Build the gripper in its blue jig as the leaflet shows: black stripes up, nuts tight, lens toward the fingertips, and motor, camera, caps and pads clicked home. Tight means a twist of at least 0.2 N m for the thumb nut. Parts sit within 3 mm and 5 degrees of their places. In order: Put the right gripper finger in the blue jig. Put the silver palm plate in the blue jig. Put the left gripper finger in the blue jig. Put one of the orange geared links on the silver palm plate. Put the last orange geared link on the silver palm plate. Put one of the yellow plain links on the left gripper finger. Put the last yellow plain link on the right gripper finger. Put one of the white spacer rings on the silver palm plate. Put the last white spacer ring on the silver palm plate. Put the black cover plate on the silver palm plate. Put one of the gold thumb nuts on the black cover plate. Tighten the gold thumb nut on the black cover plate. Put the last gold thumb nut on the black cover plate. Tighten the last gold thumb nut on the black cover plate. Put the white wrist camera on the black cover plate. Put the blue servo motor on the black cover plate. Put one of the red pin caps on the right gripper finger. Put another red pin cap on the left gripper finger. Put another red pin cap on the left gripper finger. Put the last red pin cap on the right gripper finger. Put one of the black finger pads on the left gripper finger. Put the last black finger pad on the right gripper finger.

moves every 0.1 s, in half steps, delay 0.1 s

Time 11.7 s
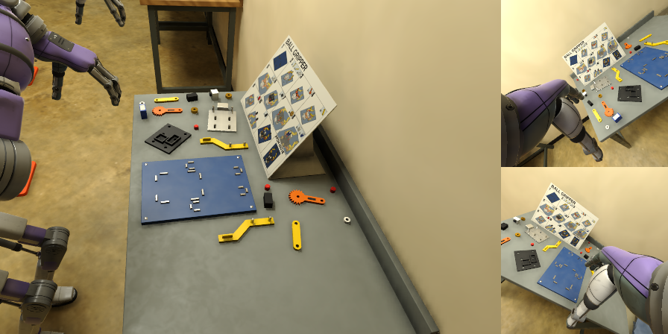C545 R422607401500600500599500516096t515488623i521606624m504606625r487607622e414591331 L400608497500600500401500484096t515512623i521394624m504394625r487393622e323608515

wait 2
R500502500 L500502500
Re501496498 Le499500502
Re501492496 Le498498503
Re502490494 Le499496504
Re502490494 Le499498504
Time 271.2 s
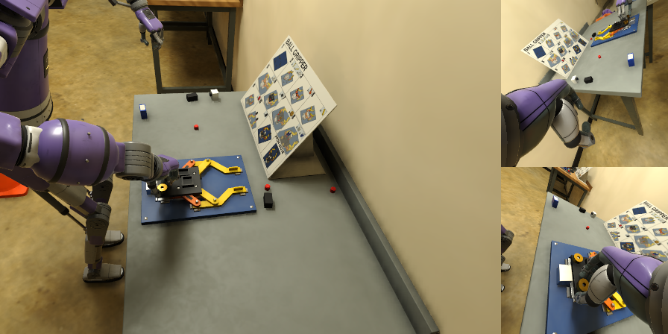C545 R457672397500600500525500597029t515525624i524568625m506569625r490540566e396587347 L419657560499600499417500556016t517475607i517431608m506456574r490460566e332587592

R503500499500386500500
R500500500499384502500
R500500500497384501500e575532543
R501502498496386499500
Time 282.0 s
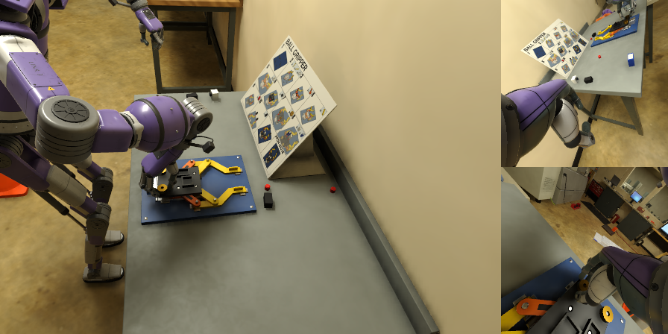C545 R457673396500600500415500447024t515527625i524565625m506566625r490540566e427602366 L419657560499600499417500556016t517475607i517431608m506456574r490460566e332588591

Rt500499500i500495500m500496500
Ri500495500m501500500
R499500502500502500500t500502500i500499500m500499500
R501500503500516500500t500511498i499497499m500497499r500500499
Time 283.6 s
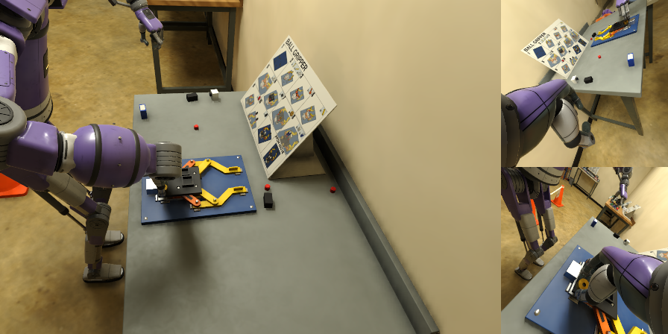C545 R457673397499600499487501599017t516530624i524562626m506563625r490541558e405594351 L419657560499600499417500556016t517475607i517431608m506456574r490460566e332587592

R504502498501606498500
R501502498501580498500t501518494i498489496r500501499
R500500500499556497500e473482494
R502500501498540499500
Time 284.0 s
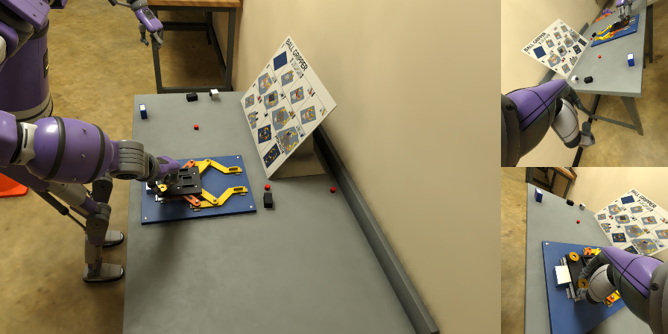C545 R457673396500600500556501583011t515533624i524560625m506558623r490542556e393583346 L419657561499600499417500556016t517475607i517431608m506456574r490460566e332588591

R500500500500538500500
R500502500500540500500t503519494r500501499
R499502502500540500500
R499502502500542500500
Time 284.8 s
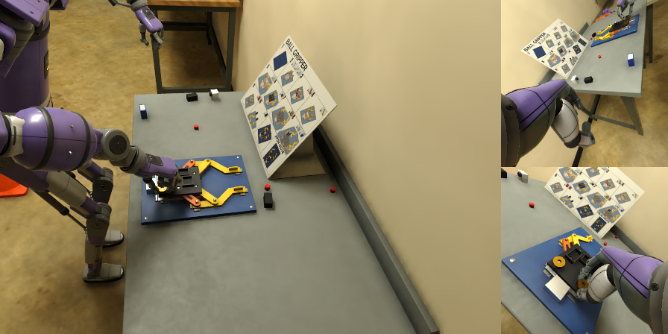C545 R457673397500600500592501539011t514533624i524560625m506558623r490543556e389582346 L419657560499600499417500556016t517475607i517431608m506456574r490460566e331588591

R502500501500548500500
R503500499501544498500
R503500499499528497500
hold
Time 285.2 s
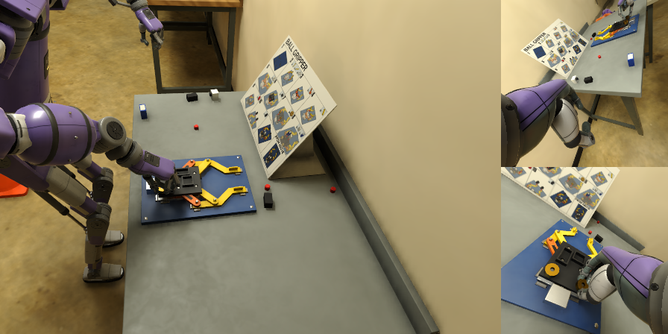C545 R457673397500600501600499508011t513532624i524559626m506557623r490543556e390584346 L419657560499600499417500556016t517475607i517431608m506456574r490460566e331588591

hold
R503500499499500502500t505519493m500494498
R502502501t502510497i499495498m500497499
Rt500501500i500499500m500499500
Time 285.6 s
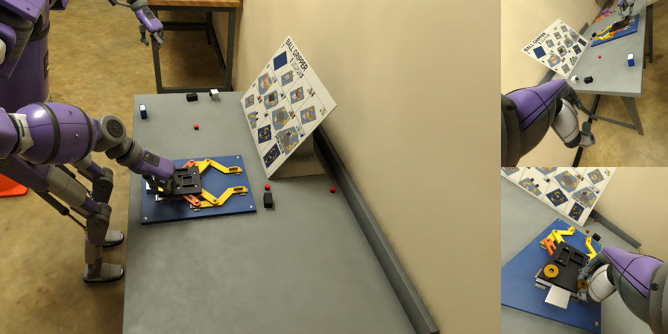C545 R457673397501600500600499506014t513531624i525560626m506558624r490543556e391585346 L419657560499600499417500556016t517475607i517431608m506456574r490460566e331588591

Rt500501500i499500500m500501500
R502500501t500501500i499501500m500501500
R501500503499494502500t500501499i499501499m500502499
R501500503500486500500t501500499i500502499m500503499
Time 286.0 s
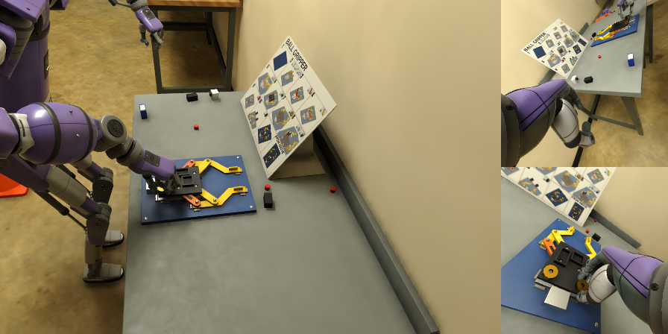C545 R457673397500600500600500507019t512527625i525563626m506560624r490543556e391585346 L419657560499600499417500555016t517475607i517431608m506456574r490460566e331588591

R499500502502468501500t502496499i500508499m500509500r500498504
R500500500499450502500t503497499i500507500m500510501r500499505
R501500498499450502500t503497500i499504500m500507501r500499506
R499500497500458500500t502500500m500501501r500499506
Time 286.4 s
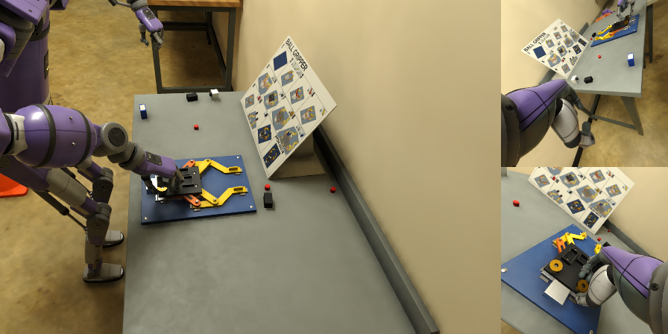C545 R457673397500600500594500534031t514524624i524569625m506570624r490542560e390583346 L419657561499600499417500555016t517475607i517431608m506456574r490460566e331588591

R501500498500462500500r500499505
R500500500500464500500r500499504
R500500500500462500500
R501500498500462500500e513488502
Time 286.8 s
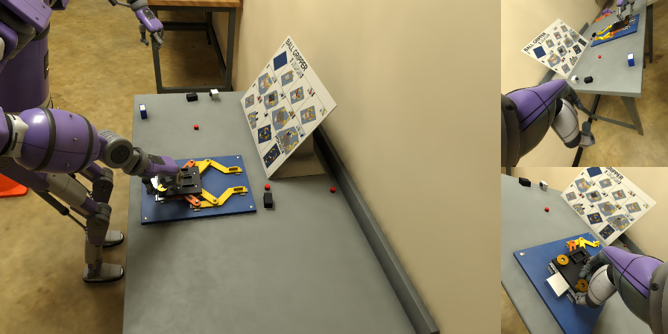C545 R457673397500600500580500560030t515524624i524569625m506569625r490541566e391581346 L419657561499600499417500556016t517475607i517431608m506456574r490460566e331588591

R501500498500462500500
R500500500500462500500
R499498502500462500500
R499498502500460500500
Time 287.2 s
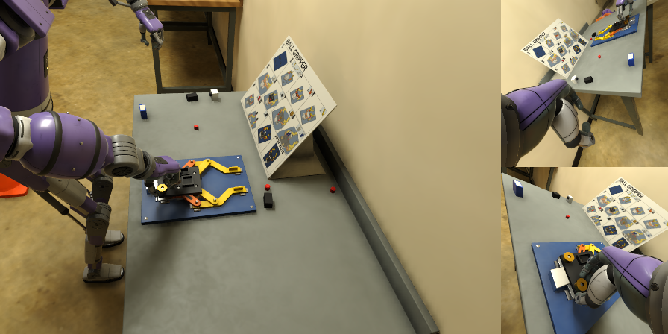C545 R457672396500600499557500582030t515524624i524569625m506569625r490540566e393581347 L419657560499600499417500556016t517475607i517431608m506456574r490460566e332588592

R499500502502452501500
R500500500500428500500
R500500500500408500500
R500500500500398500500
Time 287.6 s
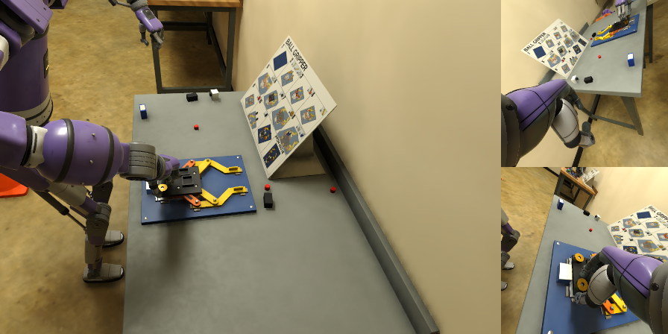C545 R457672397500600500518500598030t515524624i524569625m506569625r490540566e397586347 L419657560499600499417500556016t517475607i517431608m506456574r490460566e332588591

R500500500500400500500
R500500500499410502500
R500502500497422501500
R500504500497444501500
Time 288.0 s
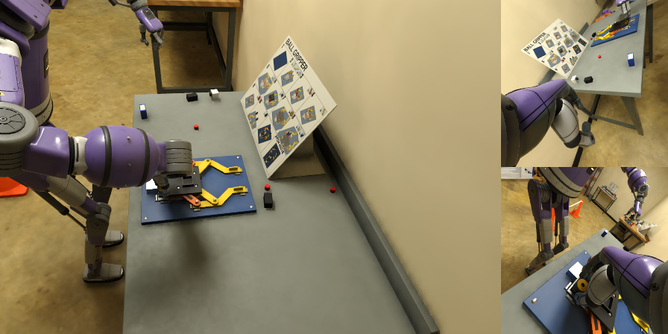C545 R457672397500600501449499586030t515524624i524569625m506569625r490540566e408598353 L419657560499600499417500555016t517475607i517431608m506456574r490460566e332588591

R500504500497466501500
R500502500497484501500
hold
hold
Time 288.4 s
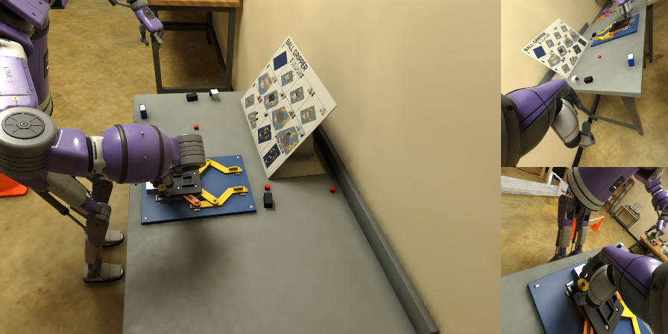C545 R457672397500600500431500572030t515524624i524569625m506569625r490540566e413603356 L419657561499600499417500556016t517475607i517431608m506456574r490460566e332588591

Rt500502500i500496500m500496500
Rt500508500i500491500m500491500
Rt500501500i500499500m500499500
Rt500506499i500498499m500498499r500500499
Rt501512497i499495498m500496498r500500497
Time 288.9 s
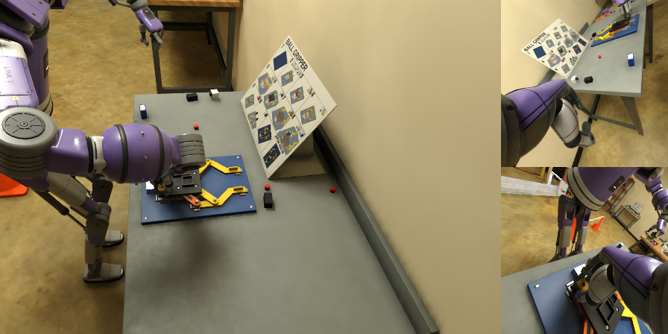C545 R457672397500600500431500572023t515527624i524565626m506565625r490540566e413603356 L419657561499600499417500556016t517475607i517431608m506456574r490460566e332588591

Rt502521494i498489497m500490496
Rt502519494r500500497
Ri499489497m500491497r500500497
R500500500500504500500
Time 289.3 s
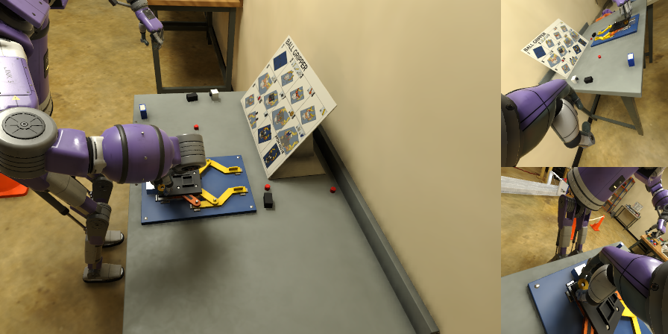C545 R457673397500600500431500572018t515531624i523564625m506563624r490540563e413603356 L419657560499600499417500556016t517475607i517431608m506456574r490460566e332588591

R499500497500518500500t501514496i499492498m499493498r500500497
R499502497500538500500t501512497i498493498m499494498r500500497
R499502497500560500500t502514496i498492498m500493497
R499502497500582500500t502516495i498491497m500492497r500501497
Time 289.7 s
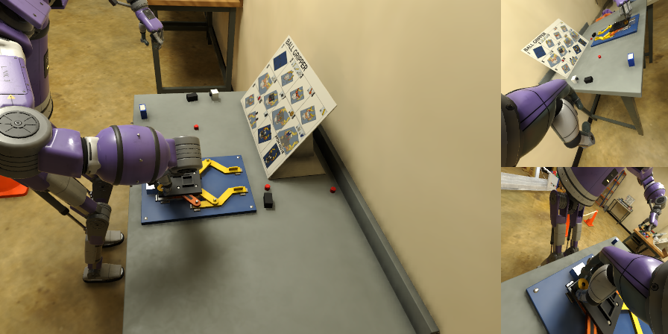C545 R457673397500600500447500585018t515530624i524564625m506563625r490541559e409600353 L419657561499600499417500556016t517475607i517431608m506456574r490460566e332588591

R501502498501596498500t503518494i498490497m500491496
R501502498501600498500
R501500498500590500500r500501499
R501500498500578500500m500492497
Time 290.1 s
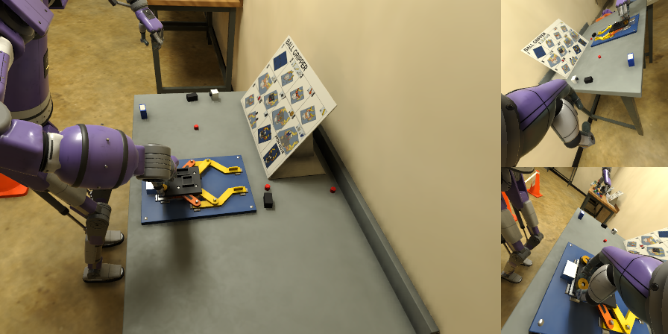C545 R457673397500600500516500599018t516531624i523564625m506563624r490542556e398587348 L419657560499600499417500556016t517475607i517431608m506456574r490460566e332588591

R501502498498566499500
R501502498499556497500e481478497
R501502498501546498500
R501502498500542500500
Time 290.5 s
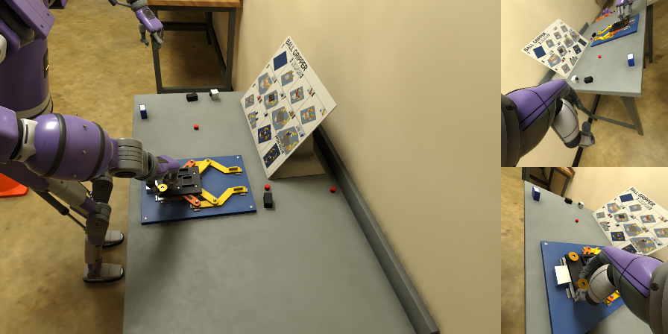C545 R457673396500600499556501583018t516531624i523564625m506562624r490542556e394581347 L419657561499600499417500556016t517475607i517431608m506456574r490460566e332588591

R500502500500538500500
R500500500500538500500t500519494i499489497r500501500
R500502500500536500500
R501502498500540500500t501517494i499491497m499493497
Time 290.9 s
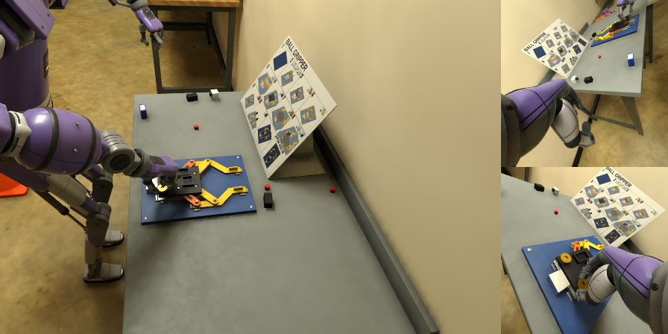C545 R457673397500600500580501560018t515530624i524564625m506563624r490543556e392579347 L419657561499600499417500556016t517475607i517431608m506456574r490460566e332588591

R501502498500546500500t502514496i498493498m499494498
R501502498500552500500t503516495i498492497m500493497
R503502499500556500500t504518494i498491497m500492497
R503502499500556500500t505519494i498490497
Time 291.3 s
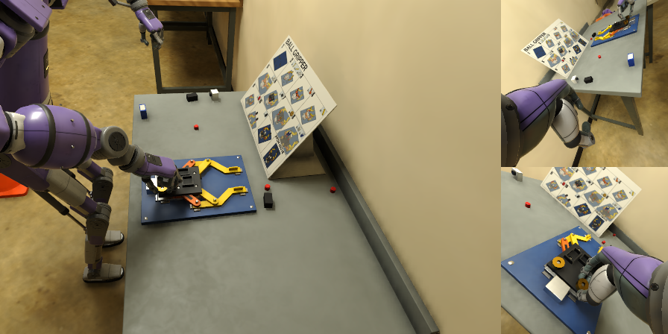C545 R457673397500600500596500529017t513531624i524564625m506563624r490543556e391581346 L419657561499600499417500556016t517475607i517431608m506456574r490460566e332588591

R503500499498558499500t506519494
R503502499498556499500
R503500499500554500500
R504500501500556500500
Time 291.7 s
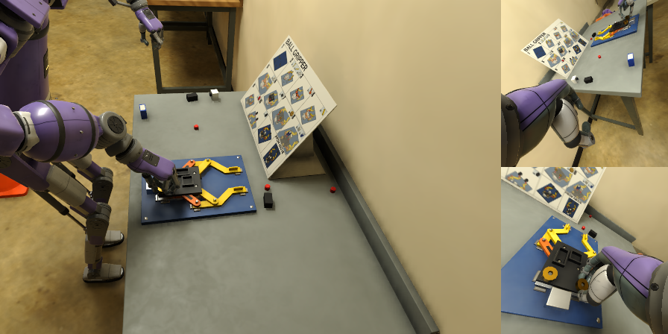C545 R457673397500600500599500487017t511531623i524563625m506562624r490543556e395586347 L419657561499600499417500556016t517475607i517431608m506456574r490460566e332588591

R504502501500558500500t509519494
R504502501500558500500
R503502499499556502500t512520493
R503502499499548502500
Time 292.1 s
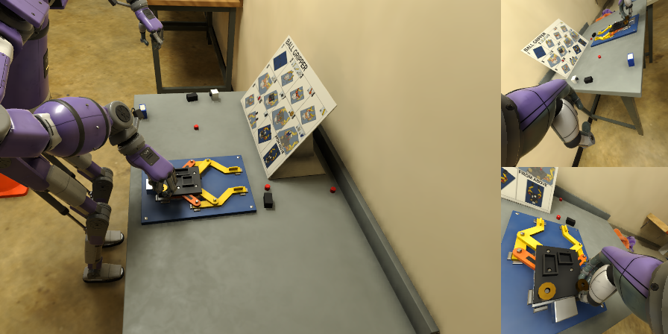C545 R457673397500600501588500452017t509530623i524562625m506561624r490543556e401592349 L419657561499600499417500556016t517475607i517431608m506456574r490460566e332588591

R501502498497526501500
R503500499t512520493
hold
hold
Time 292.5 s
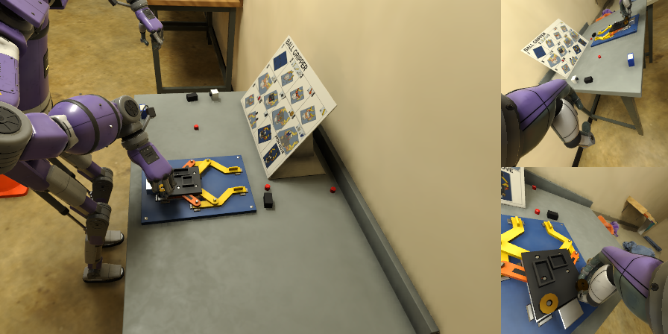C545 R457673397500600500576499435016t512530623i524562625m506560624r490543556e405597351 L419657560499600499417500556016t517475607i517431608m506456574r490460566e332588591

R504502501t510518495i498492498m500496499
Rt504507498i499497499m500499499
Rt500499500i500501500m500501500
R503502502m500501500
R503500502502498501500t501499500i500502500m500502500
R502498501502494501500t501499500i500503500m500503500
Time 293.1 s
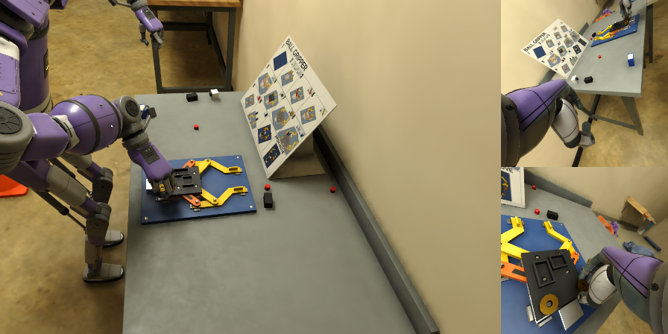C545 R457673397500600500576500435021t510527624i524564625m506562624r490543556e405597351 L419657560499600499417500555016t517475607i517431608m506456574r490460566e332588591

R502498501500488500500t501498500i500503500m500503500
R502500501500484500500t502499500
R500500500500488500500t502499500i500501500
hold
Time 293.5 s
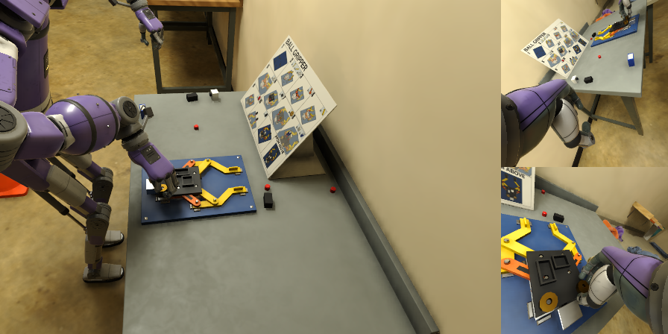C545 R457673397501600500581499442026t512525624i524567625m506565624r490543556e404595350 L419657561499600499417500555016t517475607i517431608m506456574r490460566e332588591

hold
hold
Rt499500500
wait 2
R499500502499500502500t503505500i500496500m500498501r500497510
R498500503t503509500
Rt503504501m500497501
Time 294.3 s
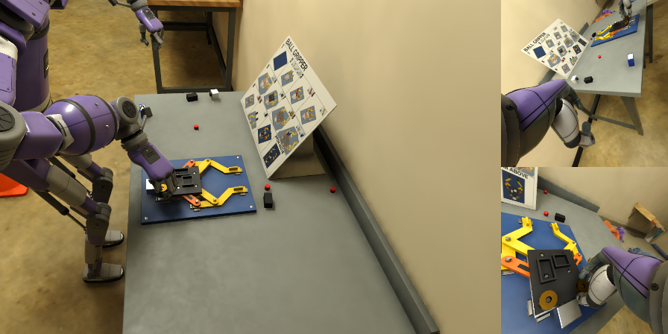C545 R457673397500600499582500443023t513527624i524565625m506564625r490541561e403595350 L419657560499600499417500556016t517475607i517431608m506456574r490460566e332588591

R500500500502500501500t502498500i500496500m500501500
Rt502507498i499497499m500496498
Rt503517495i499493498m500492497r500500497
Rt502518495m500492497
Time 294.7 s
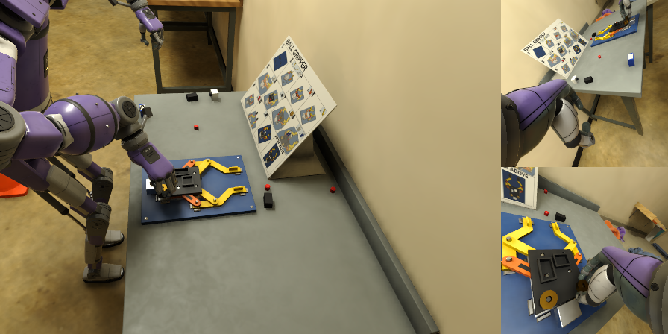C545 R457673397499600500582501443020t514528624i524563625m506563625r490540565e403595350 L419657560499600499417500556016t517475607i517431608m506456574r490460566e332588591

Ri499494498r500500497
Ri498493498r500500497
hold
R500500500500502500500r500500497
R500500500500514500500
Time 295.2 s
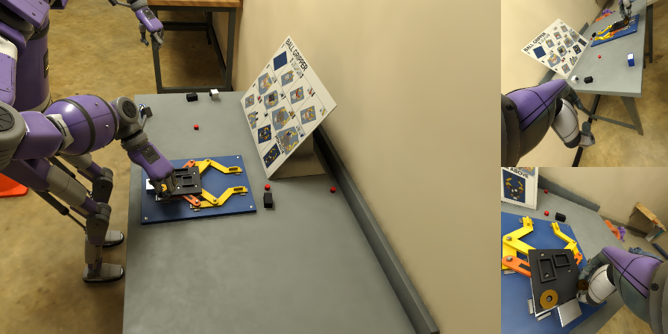C545 R457673397499600500582501443019t514529624i523563625m506563625r490540561e403595350 L419657560499600499417500556016t517475607i517431608m506456574r490460566e332588591

R500500500500528500500r500501497
R498500499500536500500
R498500499500540500500e530516516
R498500499499542502500i499493498m500492497r500501498
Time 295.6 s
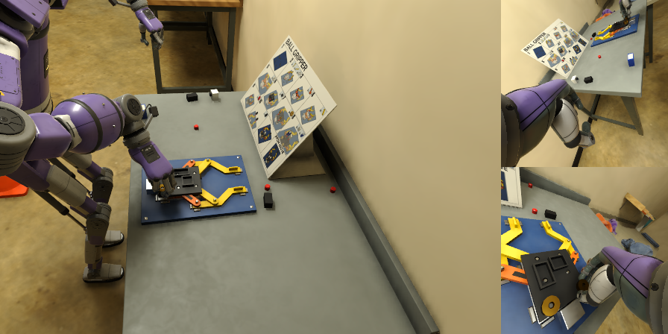C545 R457673397500600501568501426018t513530624i523563625m506563625r490541558e408599353 L419657561499600499417500555016t517475607i517431608m506456574r490460566e332588591

R500500500497542501500t504517495i499493498
R500500500497540501500t505519494i499492497m500490496r500501499
R500500500500540500500t507521493i498491497m499489496r500501499
R499500497500540500500t508522493i498491497m499488495
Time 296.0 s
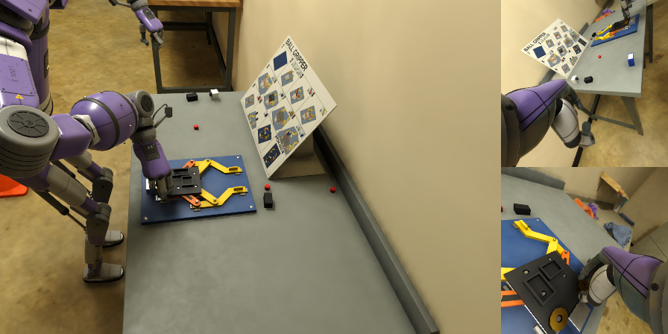C545 R457673397500600500542500409017t509530623i524561625m507563625r490542556e414603357 L419657561499600499417500555016t517475607i517431608m506456574r490460566e332588591

R498500499500536500500t510522493
R498500499499522502500t511522493
hold
R498500499500502500500
